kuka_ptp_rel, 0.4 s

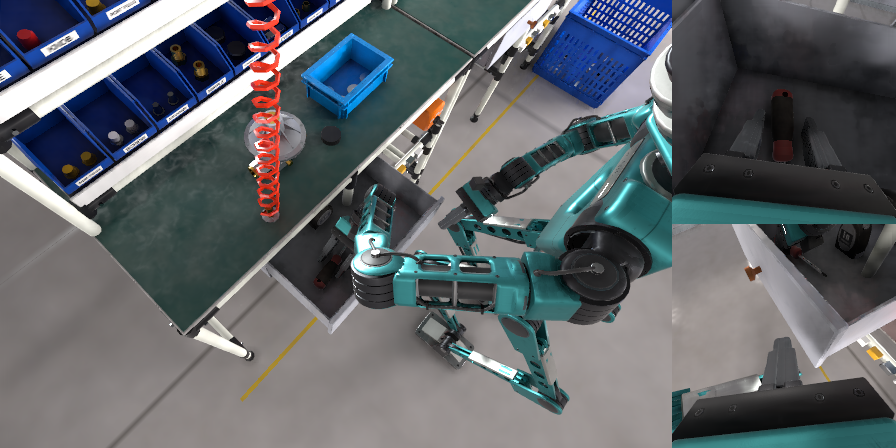R joints 17 26 -69 124 -160 55 7, 271 86 72, 26 72 -64, 94 -34 0, 0. L joints 73 37 -115 91 -130 103 157, 419 356 36, 0 79 -61, 100 0 0, 50. Torso joints 8. Camera 244 586 944, 24 -32 -91, -74 -67 4

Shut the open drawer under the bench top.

R: PTP_REL {A1 0.05, A2 -0.03, A3 0.03, A4 0.09, A5 0.04, A6 0.14, A7 0.03}
L: PTP_REL {A1 12.00, A2 5.19, A3 1.07, A4 12.24, A5 5.52, A6 7.57, A7 -3.34}
